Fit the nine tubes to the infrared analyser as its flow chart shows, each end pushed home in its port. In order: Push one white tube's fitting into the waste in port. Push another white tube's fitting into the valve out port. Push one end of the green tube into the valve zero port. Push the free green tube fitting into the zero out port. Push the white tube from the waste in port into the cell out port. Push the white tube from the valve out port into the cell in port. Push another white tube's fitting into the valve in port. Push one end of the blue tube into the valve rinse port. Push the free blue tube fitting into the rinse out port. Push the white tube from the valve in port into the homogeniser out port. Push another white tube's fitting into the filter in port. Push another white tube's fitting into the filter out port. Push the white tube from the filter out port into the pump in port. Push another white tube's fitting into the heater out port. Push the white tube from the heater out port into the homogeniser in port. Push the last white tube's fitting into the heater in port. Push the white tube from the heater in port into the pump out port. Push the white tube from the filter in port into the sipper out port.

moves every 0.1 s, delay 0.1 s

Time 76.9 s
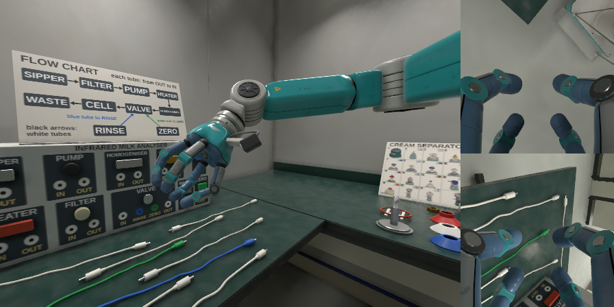C506 R479520320443567452418447524040t500473623i527500623m500527623r473500623e581476341 L403490228500600500577500564040t500527623i526500623m500474623r474500623e380453161 E460506

R501498500500501500500 B499477420
B500474420
B501472418
R501499501 L501499501 B503469421
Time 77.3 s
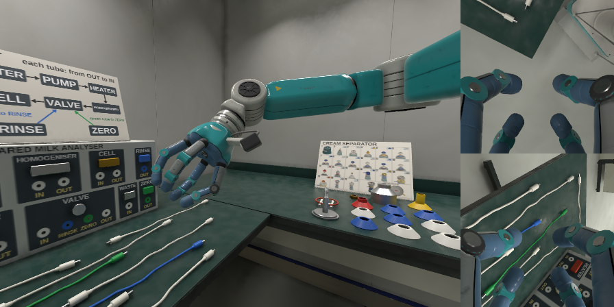C506 R479520320443567452419447524040t500473623i527500623m500527623r473500623e582476341 L403490228500600500577500564040t500527623i526500623m500474623r474500623e380453161 E460506

B504467423
B505465429
B506463440
B506460447
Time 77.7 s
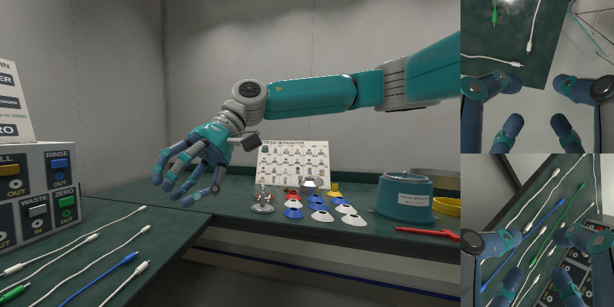C506 R479520320443567453419447524040t500473623i527500623m500527623r473500623e585476339 L403490228500600500577500564040t500527623i526500623m500474623r474500623e378453166 E460506

R499499500 B505458453
L500498499 B504456459
B503454464
B503452469
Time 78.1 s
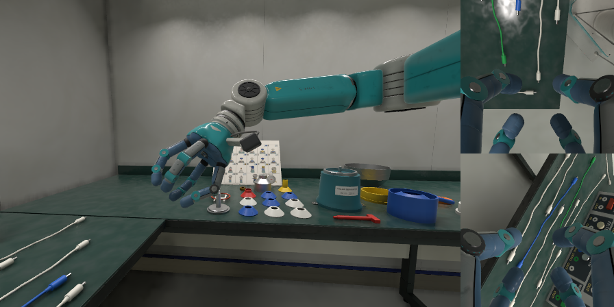C506 R479520320443567452419447524040t500473623i527500623m500527623r473500623e582476341 L403490228500600500577500564040t500527623i526500623m500474623r473500623e380453162 E460506

B502451470
L501499500 B502449478
B502448483
B501447490
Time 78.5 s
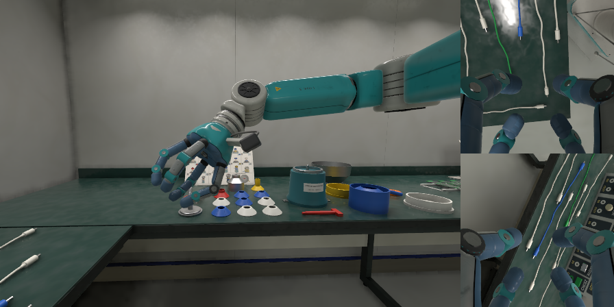C506 R479520320443567452419447524040t500473623i527500623m500527623r473500623e582476340 L403490228500600500577500564040t500527623i527500623m500473623r473500623e380453161 E460506

R500499500500499500500 B500446502
B499446501
B502446499
B511446499
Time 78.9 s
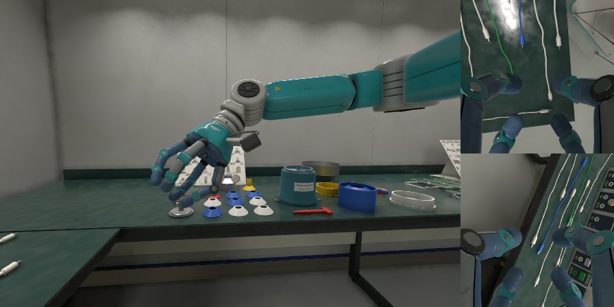C506 R479520320443567452418447523040t500473623i527500623m500527623r473500623e583476341 L403490228500600500576500564040t500527623i527500623m500473623r473500623e379453164 E460506

B526446511
L496500502 B538448518
R496500502 B547449520
B554450521
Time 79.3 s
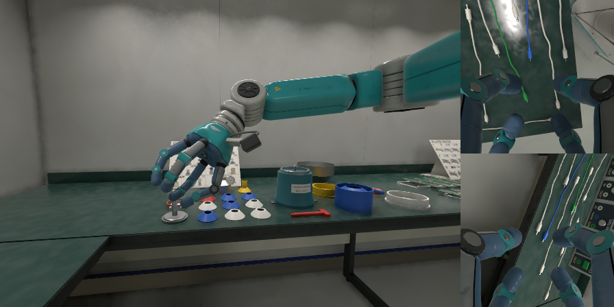C506 R479520320443567452418447524040t500473623i527500623m500527623r473500623e581476341 L403490228500600500577500564040t500527623i527500623m500473623r473500623e380453161 E460506

B557451522
R500498499 B556452522
B551453522
B542453523
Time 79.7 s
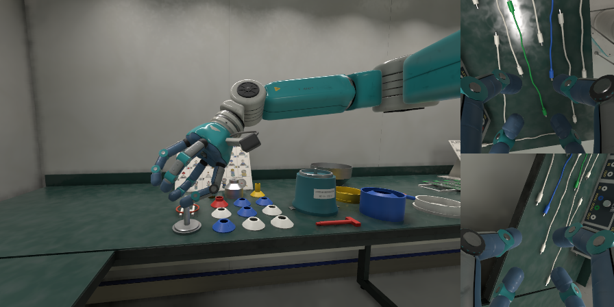C506 R479520320443567452418448524040t500473623i527500623m500527623r473500623e580476342 L403490228500600500577500564040t500527623i527500623m500473623r473500623e379453163 E460506

B529454523
B515454524
B505454527
B500454534
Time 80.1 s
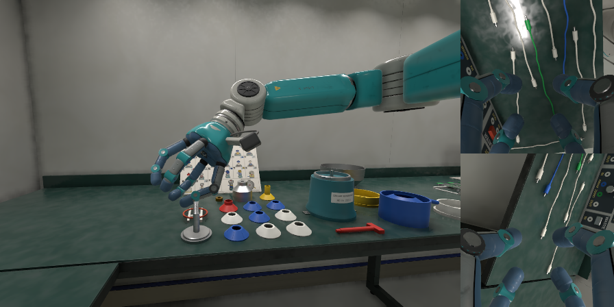C506 R479520320443567452418447524040t500473623i527500623m500527623r473500623e579476342 L403490228500600500577500564040t500527623i527500623m500473623r473500623e382453158 E460506

B498455528
B498457520
B498458531
L501498498 B498458546
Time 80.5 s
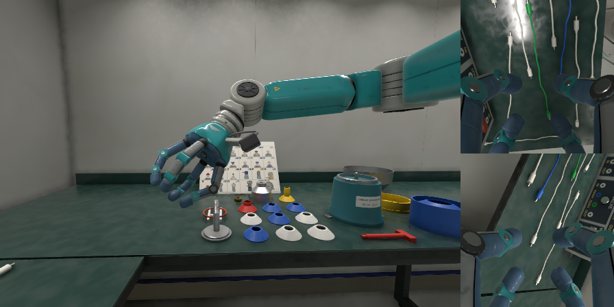C506 R479520320443567452418447524040t500473623i527500623m500527623r473500623e581476340 L403490228500600500577500564040t500527623i527500623m500473623r473500623e380453161 E460506

R498497497 B497461546
R499499500 B497463550
B498465558
L500499499 B499467565
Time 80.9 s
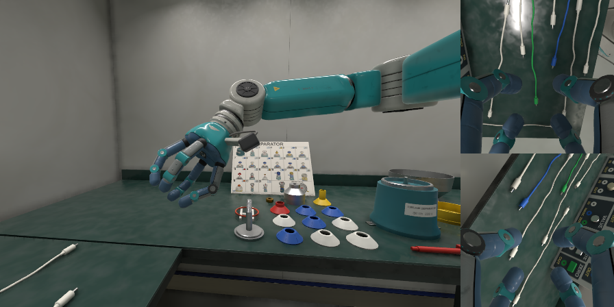C506 R478520320443567452418447524040t500473623i527500623m500527623r473500623e581476341 L403490228500600500577500564040t500527623i527500623m500473623r473500623e380453161 E460506

B498469571
B499471574
R500498499 L501498499 B500474571
B500476575
